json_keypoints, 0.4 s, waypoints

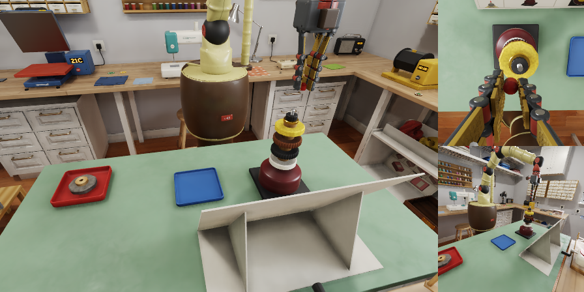R 682 18 351, 0 0 -100, -10 -100 0, 18. Base. Camera 1150 -380 547, -77 28 -57, 33 94 0
{"arm": {"points": [682.0, 18.0, 471.3, 683.4, 36.8, 351.3, 679.6, -0.8, 351.3]}, "base": [0.0, 0.0, 0.000]}

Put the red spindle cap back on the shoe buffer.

{"arm": {"points": [686.3, 1.4, 426.4, 686.5, 11.5, 306.4, 686.4, -8.5, 306.4]}, "base": [-0.1, 0.0, 0.000]}
